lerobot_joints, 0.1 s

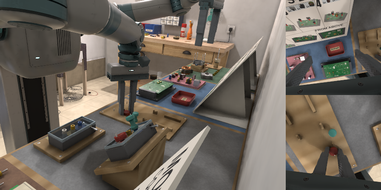R joints 100 7 -102 116 -86 76 -43, 434 63 23, -1 0 -100, -50 -86 0, 25. L joints 111 52 -85 97 -74 110 -131, 574 345 261, 0 0 -100, 0 -100 0, 128. Torso joints 580. Camera 820 -436 342, -50 78 -38, 82 57 8
{"right_j1.pos": 99.8, "right_j2.pos": 7.3, "right_j3.pos": -102.0, "right_j4.pos": 115.6, "right_j5.pos": -85.7, "right_j6.pos": 76.1, "right_j7.pos": -43.1, "right_grip.pos": 19, "left_j1.pos": 110.8, "left_j2.pos": 52.2, "left_j3.pos": -84.6, "left_j4.pos": 97.3, "left_j5.pos": -73.9, "left_j6.pos": 109.6, "left_j7.pos": -131.5, "left_grip.pos": 100, "t1.pos": 579.7}

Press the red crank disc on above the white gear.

{"right_j1.pos": 100.4, "right_j2.pos": 7.5, "right_j3.pos": -101.3, "right_j4.pos": 115.8, "right_j5.pos": -84.8, "right_j6.pos": 76.5, "right_j7.pos": -43.2, "right_grip.pos": 11, "left_j1.pos": 110.8, "left_j2.pos": 52.2, "left_j3.pos": -84.6, "left_j4.pos": 97.3, "left_j5.pos": -73.9, "left_j6.pos": 109.6, "left_j7.pos": -131.5, "left_grip.pos": 100, "t1.pos": 579.8}
